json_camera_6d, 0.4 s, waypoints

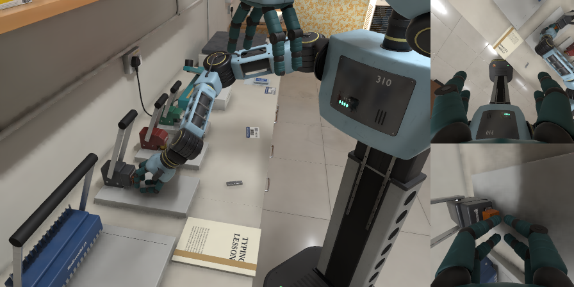R -219 121 961, -65 54 54, 73 64 24, 3, tips 19 -9 130, 19 10 131, -19 10 131, -19 -10 131. L 81 -155 549, 0 83 56, -54 -47 70, 112, tips 19 66 131, 19 -66 131, -19 -66 131, -19 66 131. Camera 690, 0 -83 -56
{"right": {"position": [-0.219, 0.121, 0.961], "rotation": [0.215, -0.546, 0.810, 0.729, 0.642, 0.239], "gripper": 0.003, "thumb": [0.019, -0.009, 0.130], "index": [0.019, 0.010, 0.131], "middle": [-0.019, 0.010, 0.131], "ring": [-0.019, -0.010, 0.131]}, "left": {"position": [0.081, -0.155, 0.549], "rotation": [-0.844, 0.301, -0.444, -0.536, -0.469, 0.702], "gripper": 0.112, "thumb": [0.019, 0.066, 0.131], "index": [0.019, -0.066, 0.131], "middle": [-0.019, -0.066, 0.131], "ring": [-0.019, 0.066, 0.131]}}

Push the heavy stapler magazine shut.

{"right": {"position": [-0.209, 0.110, 0.950], "rotation": [0.215, -0.547, 0.809, 0.735, 0.636, 0.235], "gripper": 0.006, "thumb": [0.019, -0.012, 0.132], "index": [0.019, 0.011, 0.131], "middle": [-0.019, 0.011, 0.131], "ring": [-0.019, -0.011, 0.131]}, "left": {"position": [0.081, -0.155, 0.549], "rotation": [-0.844, 0.300, -0.445, -0.536, -0.470, 0.701], "gripper": 0.112, "thumb": [0.019, 0.066, 0.131], "index": [0.019, -0.066, 0.131], "middle": [-0.019, -0.066, 0.131], "ring": [-0.019, 0.066, 0.131]}}
